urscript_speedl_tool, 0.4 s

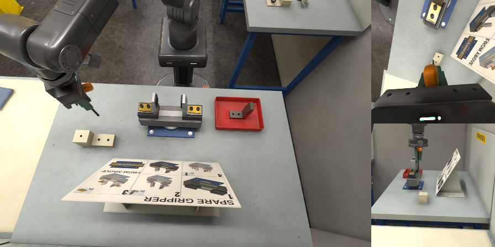R -285 465 261, -1 100 0, 43 0 -90, 17. Camera 719, 2 92 39, 100 -2 0

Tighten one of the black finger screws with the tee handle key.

speedl(in_tool([0.241, 0.034, -0.010, 0.00, 0.00, -1.05]), a=5)
rq_move(254)
